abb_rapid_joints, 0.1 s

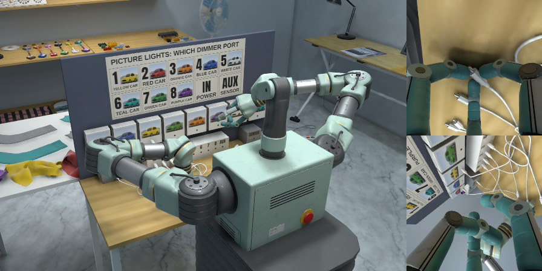R joints 127 62 -120 126 -98 33 67, 505 -160 250, 53 64 -56, -84 32 -43, 28, tips 0 28 103, 16 10 147, -17 9 146. L joints 90 26 -103 121 -125 95 107, 386 74 5, -1 0 -100, 77 63 0, 14, tips 0 16 132, 12 -8 132, -12 -7 132. Torso joints 283. Base. Camera -667 623 924, 76 -45 -47, -51 -86 0
T_ROB_R: MoveAbsJ [126.8,62.2,-120.5,125.7,-97.6,32.6,67.4], vmax, fine, tool0;
T_ROB_R: g_MoveTo 28.5;
T_ROB_R: Set_thumb [0.0,28.4,102.7];
T_ROB_R: Set_index [16.4,9.6,146.6];
T_ROB_R: Set_middle [-16.9,9.4,146.4];
T_ROB_L: MoveAbsJ [89.8,25.7,-102.9,121.0,-125.3,94.6,107.0], vmax, fine, tool0;
T_ROB_L: g_MoveTo 13.9;
T_ROB_L: Set_thumb [0.0,16.2,132.2];
T_ROB_L: Set_index [12.3,-7.9,131.7];
T_ROB_L: Set_middle [-12.0,-7.4,132.1];
Set_torso [283.1];
Set_base [0.0,0.0,0.0];

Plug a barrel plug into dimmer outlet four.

T_ROB_R: MoveAbsJ [126.8,62.3,-120.5,125.7,-97.7,32.5,67.4], vmax, fine, tool0;
T_ROB_R: g_MoveTo 28.7;
T_ROB_R: Set_index [16.8,10.0,146.8];
T_ROB_R: Set_middle [-17.0,9.6,146.3];
T_ROB_L: MoveAbsJ [91.0,25.9,-102.2,121.6,-124.1,95.3,106.7], vmax, fine, tool0;
T_ROB_L: g_MoveTo 10.5;
T_ROB_L: Set_thumb [0.0,13.6,131.0];
T_ROB_L: Set_index [11.1,-4.8,131.5];
T_ROB_L: Set_middle [-11.1,-6.5,131.5];
Set_base [0.1,0.0,0.0];
